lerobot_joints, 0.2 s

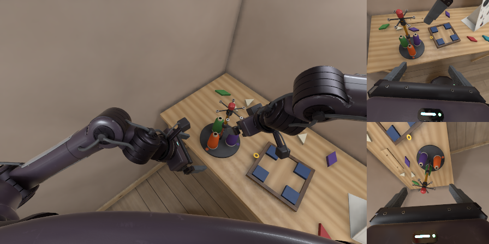R joints 112 56 -118 132 -63 -24 132, 458 -176 368, 50 7 -87, -44 88 -19, 110. L joints 26 42 -45 135 -66 -39 -101, 359 -7 332, 32 -58 -75, -88 -48 -1, 110. Torso joints 932. Base. Camera 127 6 832, 57 5 -82, 8 -100 0
{"right_j1.pos": 112.5, "right_j2.pos": 55.5, "right_j3.pos": -117.5, "right_j4.pos": 132.4, "right_j5.pos": -62.7, "right_j6.pos": -24.2, "right_j7.pos": 132.3, "right_grip.pos": 100, "left_j1.pos": 26.2, "left_j2.pos": 41.8, "left_j3.pos": -45.4, "left_j4.pos": 134.6, "left_j5.pos": -66.0, "left_j6.pos": -38.7, "left_j7.pos": -100.7, "left_grip.pos": 100, "t1.pos": 931.7, "forward.pos": 0.0, "left.pos": 0.0, "turn_left.pos": 0.0}

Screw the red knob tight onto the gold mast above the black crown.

{"right_j1.pos": 112.5, "right_j2.pos": 55.4, "right_j3.pos": -117.4, "right_j4.pos": 132.4, "right_j5.pos": -62.8, "right_j6.pos": -24.0, "right_j7.pos": 132.5, "right_grip.pos": 100, "left_j1.pos": 26.1, "left_j2.pos": 41.7, "left_j3.pos": -45.6, "left_j4.pos": 134.9, "left_j5.pos": -66.1, "left_j6.pos": -38.9, "left_j7.pos": -100.5, "left_grip.pos": 100, "t1.pos": 931.7, "forward.pos": -0.1, "left.pos": 0.0, "turn_left.pos": 0.0}
